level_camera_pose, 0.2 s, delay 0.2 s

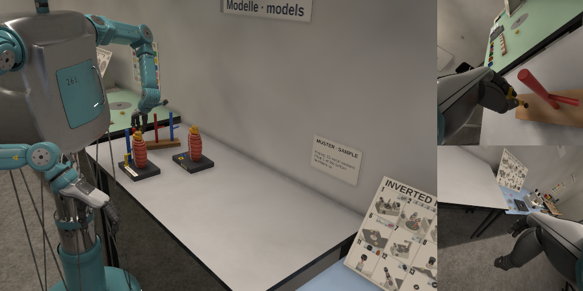R -301 574 777, 1 100 0, 97 -1 -24, 65, tips 15 7 125, 21 87 126, 4 87 125. L -367 660 1645, 0 100 0, 79 0 -61, 4, tips 15 -37 124, 21 -56 125, 3 -55 125. Base. Camera 750, 0 41 91, 100 0 0
R425644444501600500597499476065t500500500i500500500m500500500 L408665661500600500579500439004t500500500i500500500m500500500 B500500500

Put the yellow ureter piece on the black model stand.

Rt500501500i500499500 L408663661500600500579500439000t499492498i500505498m501503499
